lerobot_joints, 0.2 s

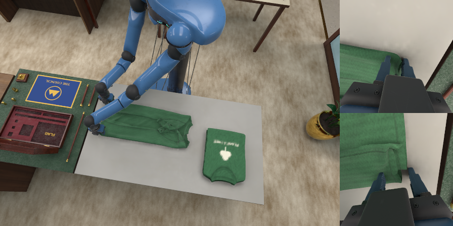R joints -28 28 74 2 -102 -20, 533 36 15, -2 2 -100, 75 -66 -3, 56. L joints -1 51 32 -1 -84 49, 689 214 16, -2 2 -100, 75 -66 -3, 28. Torso joints 611. Base. Camera 553 797 1396, -24 -30 -92, -84 54 4
{"right_j1.pos": -28.4, "right_j2.pos": 27.8, "right_j3.pos": 73.6, "right_j4.pos": 1.5, "right_j5.pos": -101.6, "right_j6.pos": -19.8, "right_grip.pos": 60, "left_j1.pos": -0.6, "left_j2.pos": 50.6, "left_j3.pos": 32.5, "left_j4.pos": -1.1, "left_j5.pos": -84.2, "left_j6.pos": 49.3, "left_grip.pos": 30, "t1.pos": 611.1, "forward.pos": 0.0, "left.pos": 0.0, "turn_left.pos": 0.0}

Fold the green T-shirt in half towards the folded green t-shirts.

{"right_j1.pos": -28.9, "right_j2.pos": 27.9, "right_j3.pos": 73.0, "right_j4.pos": 1.5, "right_j5.pos": -101.5, "right_j6.pos": -19.3, "right_grip.pos": 23, "left_j1.pos": -0.3, "left_j2.pos": 49.7, "left_j3.pos": 33.3, "left_j4.pos": -1.0, "left_j5.pos": -84.1, "left_j6.pos": 49.0, "left_grip.pos": 27, "t1.pos": 610.8, "forward.pos": 0.0, "left.pos": 0.0, "turn_left.pos": 0.0}
